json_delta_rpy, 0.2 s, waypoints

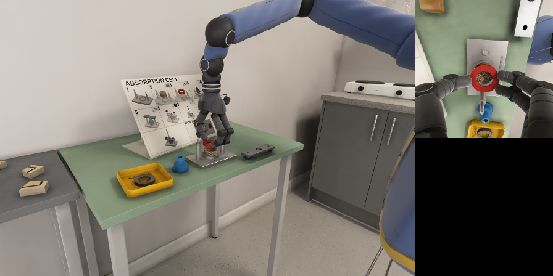R 688 27 62, -1 0 -100, -98 18 1, 47, tips 0 -35 160, 15 34 162, -15 33 159. Base. Camera 169 646 359, 62 -71 -33, -75 -66 1

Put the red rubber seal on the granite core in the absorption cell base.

{"arm": {"position": {"x": -0.2, "y": -0.5, "z": -7.9}, "rotation": {"roll": 0.3, "pitch": -0.3, "yaw": 0.8}, "grip": 0.21, "thumb": {"thumb_x": 0.0, "thumb_y": 19.9, "thumb_z": -9.9}, "index": {"index_x": 0.0, "index_y": -13.0, "index_z": -3.0}, "middle": {"middle_x": 0.0, "middle_y": -17.1, "middle_z": -7.0}}, "base": {"forward": 0.0, "left": 0.1, "turn_left": 0.0}}
